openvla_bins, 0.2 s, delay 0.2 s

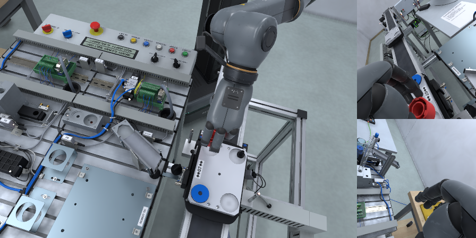R -358 -566 638, -8 52 85, -87 38 -31, 96, tips 17 -13 122, 29 106 124, 6 107 125, -18 107 121. L 74 30 565, -8 51 85, 25 -82 51, 33, tips 17 -23 123, 26 -72 125, 6 -72 124, -13 -42 57. Camera 1514, 8 -52 -85

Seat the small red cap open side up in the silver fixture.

128 128 128 128 128 128 255 128 128 128 128 128 128 128 128 128 128 128 128 104 117 131 128 128 128 49 128 128 128 128 128 128 128 128 128 128 128 128
